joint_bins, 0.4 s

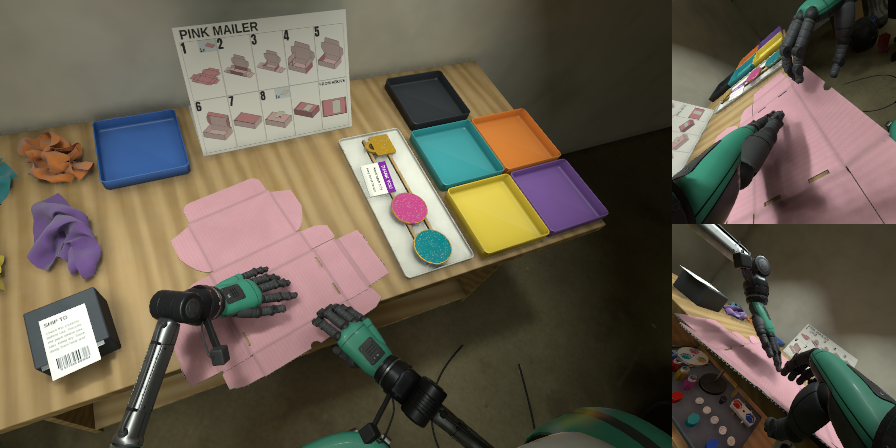R joints -26 24 -22 128 -15 -17 24, 377 -67 841, 55 25 -79, 73 32 61, 62, tips 15 8 124, 21 86 125, 4 86 125, -12 86 122, -27 88 109. L joints 30 26 -34 90 63 -69 -47, 479 68 806, 1 -5 -100, -28 96 -5, 27, tips 55 -104 74, 39 -143 97, 4 -148 107, -16 -136 106, -40 -122 86. Torso joints 288. Base. Camera 182 103 1654, 45 -29 -84, -35 -93 13

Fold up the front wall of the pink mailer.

119 113 141 94 119 218 124 166 128 128 128 128 128 128 128 128 128 128 128 128 128 128 128 126 125 126 120 125 134 125 71 128 128 128 128 128 128 128 128 128 128 128 128 128 128 128 128 128 128 128
